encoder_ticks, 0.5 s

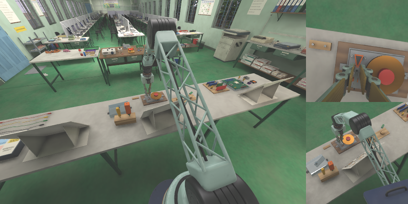R joints 2 57 77 0 46 -2, 967 -32 80, 0 0 -100, 1 -100 0, 17. Torso joints 155. Camera 59 186 810, 70 -22 -68, -29 -96 0
2070,2701,2924,2044,2569,2023,17,155

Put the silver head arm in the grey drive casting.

2070,2709,2926,2044,2558,2023,0,155
